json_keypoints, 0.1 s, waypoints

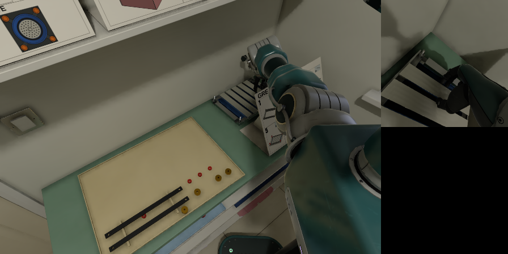R -41 -817 890, 10 9 -99, -79 -59 -13, 35, tips 15 22 124, 24 72 125, 6 72 125, -10 41 65, -22 40 58. Base. Camera 259 112 1649, 8 -65 -76, -100 -4 -7
{"arm": {"points": [-53.1, -828.3, 1008.8, -19.3, -801.1, 893.5, -63.0, -833.8, 886.2], "thumb": [14.7, 21.8, 123.9], "index": [23.6, 71.5, 125.2], "middle": [6.2, 72.2, 125.3], "ring": [-10.3, 40.5, 65.1], "little": [-21.6, 39.8, 58.4]}, "base": [0.0, 0.0, 0.000]}

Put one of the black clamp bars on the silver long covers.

{"arm": {"points": [-52.3, -826.7, 1023.5, -17.9, -800.3, 908.3, -61.0, -832.5, 900.9], "thumb": [14.8, 21.5, 124.0], "middle": [6.2, 71.6, 125.2], "ring": [-10.3, 40.5, 65.0], "little": [-21.4, 39.9, 57.9]}, "base": [0.2, 0.3, 0.000]}
